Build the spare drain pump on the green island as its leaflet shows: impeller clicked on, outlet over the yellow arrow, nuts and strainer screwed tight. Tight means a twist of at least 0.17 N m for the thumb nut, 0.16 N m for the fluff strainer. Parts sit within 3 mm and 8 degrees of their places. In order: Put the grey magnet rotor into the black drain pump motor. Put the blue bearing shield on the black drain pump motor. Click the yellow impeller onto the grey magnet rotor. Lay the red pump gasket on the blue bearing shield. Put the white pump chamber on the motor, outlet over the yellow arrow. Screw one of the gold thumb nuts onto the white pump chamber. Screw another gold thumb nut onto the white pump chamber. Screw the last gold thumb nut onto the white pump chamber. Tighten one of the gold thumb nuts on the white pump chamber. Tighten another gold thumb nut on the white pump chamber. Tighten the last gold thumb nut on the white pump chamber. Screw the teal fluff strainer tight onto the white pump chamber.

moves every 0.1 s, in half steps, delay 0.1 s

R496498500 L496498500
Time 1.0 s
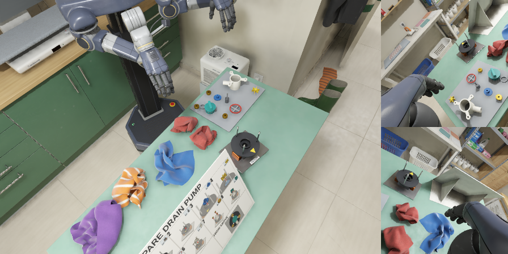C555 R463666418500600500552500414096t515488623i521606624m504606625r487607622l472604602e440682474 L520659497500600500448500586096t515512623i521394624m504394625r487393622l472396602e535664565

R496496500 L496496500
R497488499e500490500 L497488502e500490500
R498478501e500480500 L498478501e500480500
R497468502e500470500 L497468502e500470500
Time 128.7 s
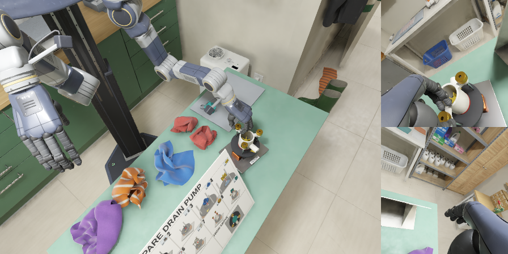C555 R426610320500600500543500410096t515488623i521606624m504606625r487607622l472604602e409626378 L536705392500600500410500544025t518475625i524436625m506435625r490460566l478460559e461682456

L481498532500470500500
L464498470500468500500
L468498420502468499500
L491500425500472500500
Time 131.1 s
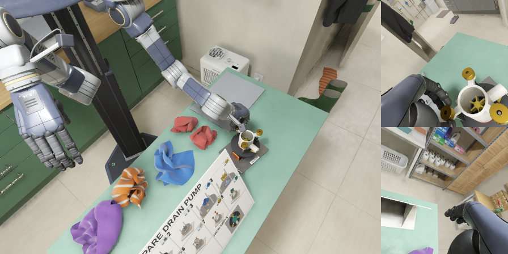C555 R426610321500600500543500410096t515488623i521606624m504606625r487607622l472604602e409626378 L534706390500600500422500438022t515472625i524436625m506435625r490460566l478460559e472676438

L499498503t500497500
Lt500497499
hold
hold
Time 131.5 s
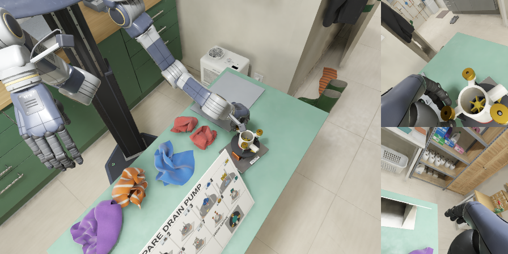C555 R426610321500600500543500410096t515488623i521606624m504606625r487607622l472604602e409626378 L534706390500600501422500438022t515472625i524436625m506435625r490460566l478460559e472676438

Lt500496499
hold
hold
hold
Lt500495499
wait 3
L519496487t500495499
L529496481
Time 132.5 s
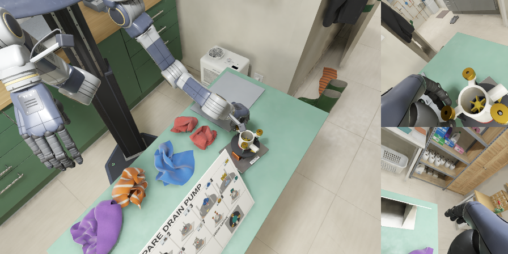C555 R426610321500600500543500410096t515488623i521606624m504606625r487607622l472604602e409626378 L534706390500600501422500438022t515472624i524436625m506435625r490460566l478460559e472676438

L498498518t501493499
L456500556e465530546
L446500544
L464498506500498500500t492491498
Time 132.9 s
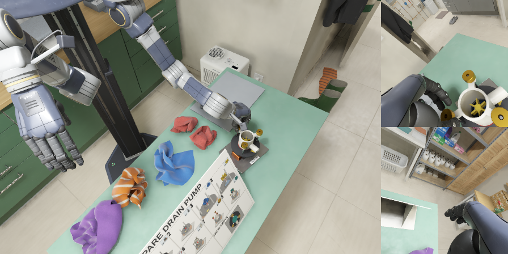C555 R426611320500600500543500410096t515488623i521606624m504606625r487607622l472604602e409626378 L533705392500600500421500438025t521475625i524436625m506435625r490460566l478460559e471677440

L506498458t498500500
L544500432t500504500
L549500451t501504501
L528498497t501503500
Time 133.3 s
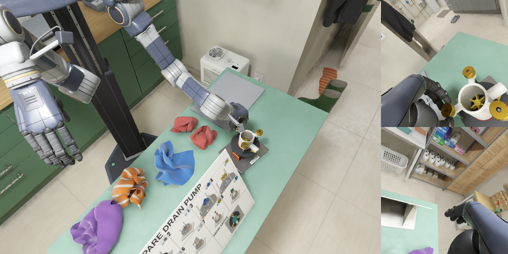C555 R426610322500600500544500410096t515488623i521606624m504606625r487607622l472604602e409626379 L534705388500600501422500437021t514469624i524434626m506432626r490460566l478460559e474674436

L484496546
L447496572
L444496547
L466498501t497496500
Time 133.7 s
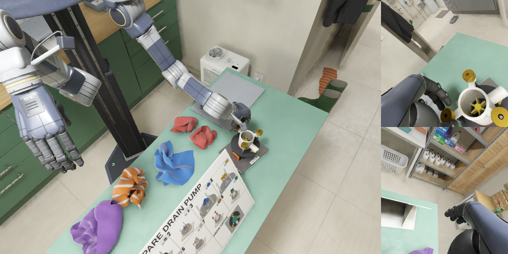C555 R426610320500600500543500410096t515488623i521606624m504606625r487607622l472604602e409626378 L533706393500600500422500438025t518475625i524436625m506435625r490460566l478460559e470677440

L511500452e533476467
L548502430t500499500
L551500451
L527498497
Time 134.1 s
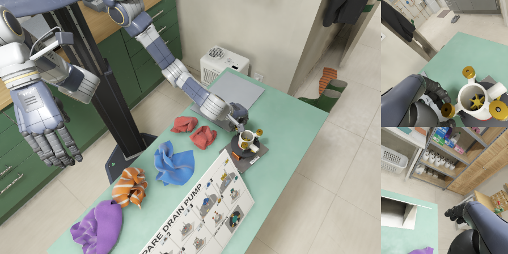C555 R426610322500600500544500410096t515488623i521606624m504606625r487607622l472604602e409626379 L534706388500600501422500437024t515471625i524434626m506432626r490460566l478460559e474674436

L483496548
L447494573
L446496546
L468498500t496496499
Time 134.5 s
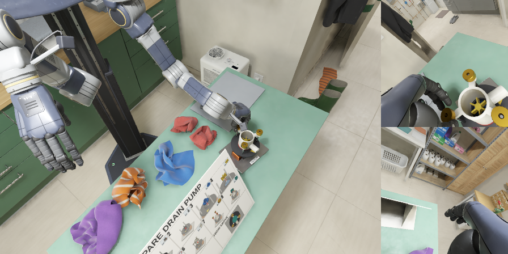C555 R426610320500600500543500410096t515488623i521606624m504606625r487607622l472604602e409626378 L533706393500600500422500438024t518475625i524436625m506435625r490460566l478460559e471677441

L511502452t499499500
L548502430
L549500451
L527498497
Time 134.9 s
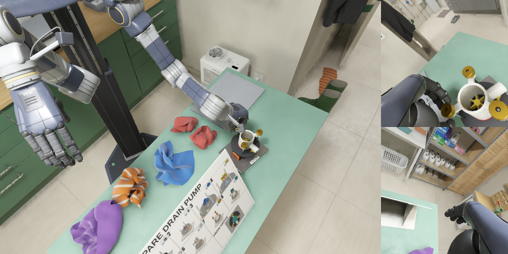C555 R426610322500600500544500410096t515488623i521606624m504606625r487607622l472604602e409626379 L534706388500600501422500437024t515471624i524434626m506432626r490460566l478460559e474674436

L485496548e486520539
L448494571
L446496544
L468498500t497496499
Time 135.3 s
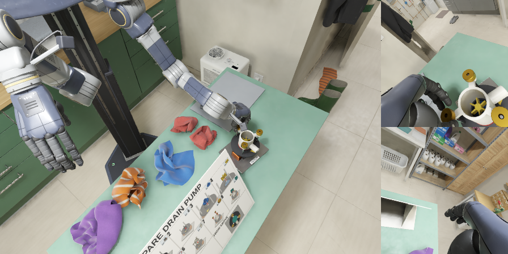C555 R426610320500600500543500410096t515488623i521606624m504606625r487607622l472604602e409626378 L533706393500600500422500438024t518475625i524436625m506435625r490460566l478460559e471677441

L511502454
L548502430
L549498451
L525498500
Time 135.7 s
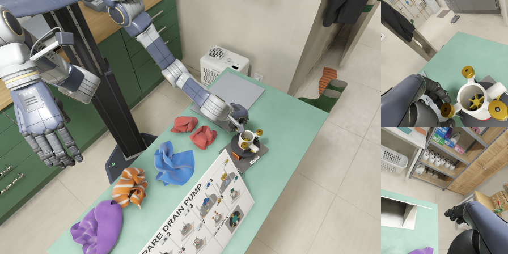C555 R426610322500600500544500410096t515488623i521606624m504606625r487607622l472604602e409626379 L534706388500600501422500437023t515471624i524434626m506432626r490460566l478460559e474674436

L484496550
L448496571i500499500
L446496544t498499500
L468498500t497496499
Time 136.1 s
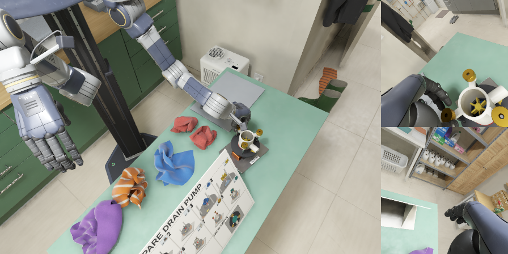C555 R426610320500600500543500410096t515488623i521606624m504606625r487607622l472604602e409626378 L533706393500600500422500438024t518475625i524436625m506435625r490460566l478460559e470677441

L511500452e533474467
L548502430
L549500453
L527498497
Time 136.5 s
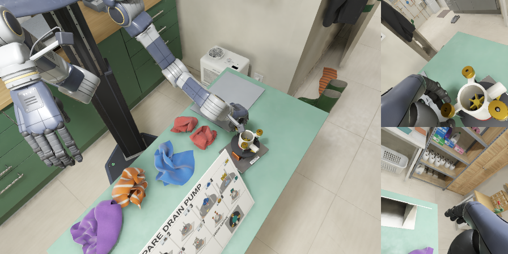C555 R426610322500600500544500410096t515488623i521606624m504606625r487607622l472604602e409626379 L534706388500600501422500437023t515471624i524433626m506432626r490460566l478460559e475673436

L485496548
L450496570
L467496533
L501498485
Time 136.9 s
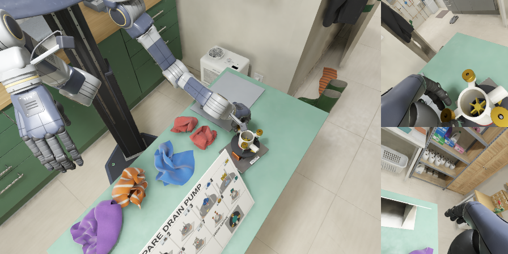C555 R426610320500600500543500410096t515488623i521606624m504606625r487607622l472604602e409626378 L533706393500600500422500438025t518475625i524435625m506435625r490460566l478460559e471677441

L510500473
L505500485
hold
Lt502498500
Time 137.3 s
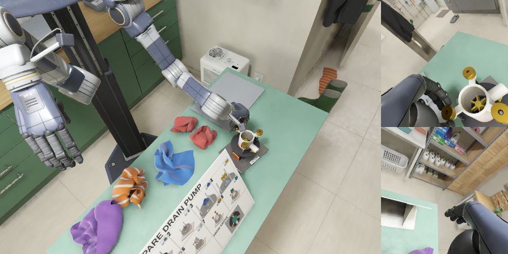C555 R426610321500600500543500410096t515488623i521606624m504606625r487607622l472604602e409626379 L534706390500600500422500438022t514472624i524435625m506435625r490460566l478460559e473675438

hold
hold
Lt501498500
hold
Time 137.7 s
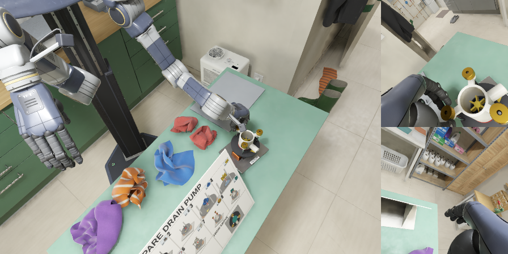C555 R426610321500600500543500410096t515488623i521606624m504606625r487607622l472604602e409626379 L534706390500600500422500438022t516472625i524435625m506435625r490460566l478460559e473675438

hold
Lt500497500
hold
L508498497
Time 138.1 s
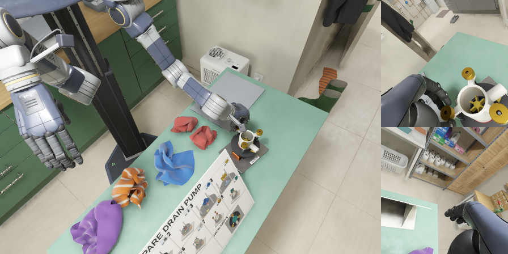C555 R426610321500600500543500410096t515488623i521606624m504606625r487607622l472604602e409626378 L534706390500600500422500438022t516472625i524435625m506435625r490460566l478460559e473675438

L524498485t500497499
L518498496
L476500540
L448500556t499497499
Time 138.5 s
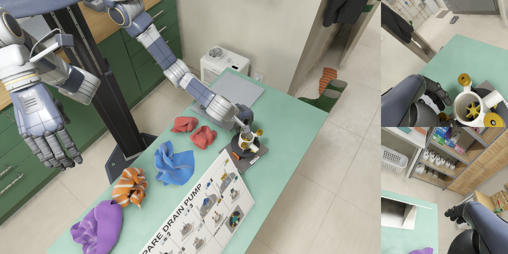C555 R426610321500600500543500410096t515488623i521606624m504606625r487607622l472604602e409626379 L537706388500600500422500438021t516471625i524435625m506435625r490460566l478460559e475673437

L449500530e475518526
L481498483t497496499
L527500444t499501500
L549500439
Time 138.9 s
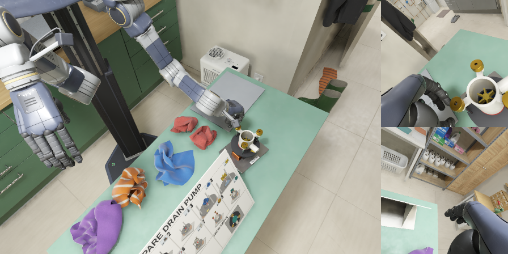C555 R426610322500600500543500410096t515488623i521606624m504606625r487607622l472604602e409626379 L529706393500600500422500438019t515469624i524435625m506435625r490460566l478460559e470677441

L541500471i500504499
L511498519i500501500
L467496562
L442496565
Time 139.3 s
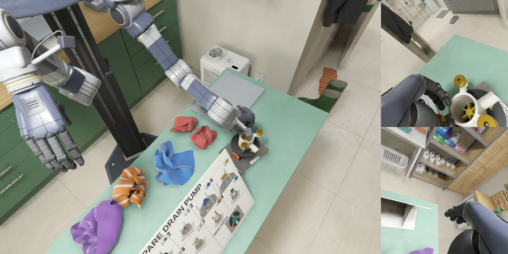C555 R427611320500600500543501410096t515488623i521606624m504606625r487607622l472604602e409626378 L538706387500600501422500438020t515470624i524436625m506435625r490460566l478460559e475673436

L450498532
L483500481
L528502440
L550500438
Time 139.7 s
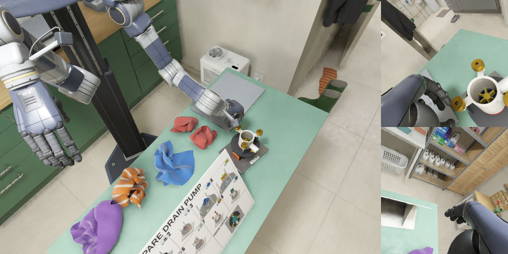C555 R426610322500600500543500410096t515488623i521606624m504606625r487607622l472604602e409626379 L529706393500600500422500438021t515471624i524435625m506435625r490460566l478460559e469677441

L543498472e535474477
L511498519e506502517
L465496559i501503499e470532547
L452496557i500501500
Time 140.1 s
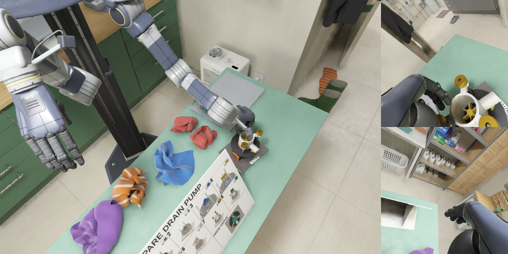C555 R427611320500600500543500410096t515488623i521606624m504606625r487607622l472604602e409626378 L538706388500600501422500437021t515471624i524434626m506435625r490460566l478460559e476673436

L479498514
L507498477
L510500480
hold
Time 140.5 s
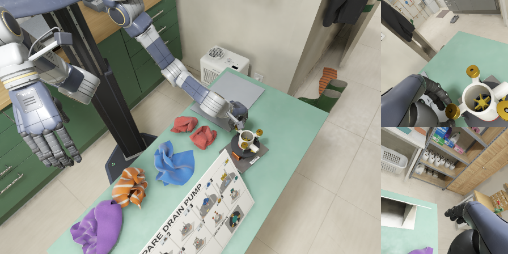C555 R426610322500600500543500410096t515488623i521606624m504606625r487607622l472604602e409626379 L533706392500600500422500438021t514472624i524435626m506435625r490460566l478460559e472676440

Lt502499500
Lt502498500
L505496496t503498500
L526498478t502497500
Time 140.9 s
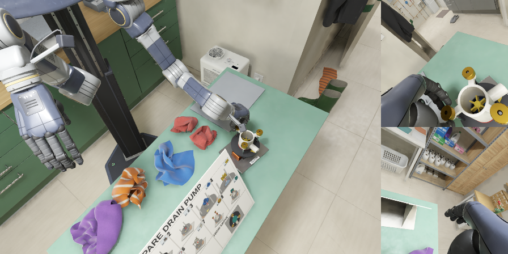C555 R426610321500600500543500410096t515488623i521606624m504606625r487607622l472604602e409626378 L534706390500600500422500438023t514473624i524435626m506435625r490460566l478460559e473675439

L519498489t502496500
L476498536
L449498554t499500500
L449498529
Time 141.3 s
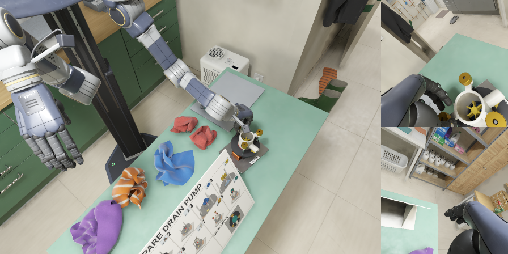C555 R427610320500600500543500410096t515488623i521606624m504606625r487607622l472604602e409626378 L535706390500600500421500438023t521473625i524435626m506435625r490460566l478460559e473675439

L480498484t495496499
L525500443t499499499
L550500438e551456451
L545500470t501501500
